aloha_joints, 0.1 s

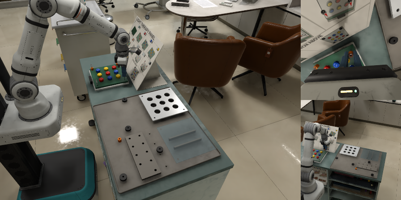R joints -13 23 107 0 51 28, 545 113 72, 0 0 -100, -25 -97 0, 15. Torso joints 455. Base. Camera 452 -918 781, 18 73 -66, 97 -22 1
[-0.229, 0.394, 1.863, -0.001, 0.889, 0.484, 0.13, 0.455, 0.000, 0.000, 0.000]

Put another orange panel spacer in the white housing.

[-0.228, 0.418, 1.878, -0.001, 0.848, 0.483, 0.00, 0.455, 0.000, 0.000, 0.000]
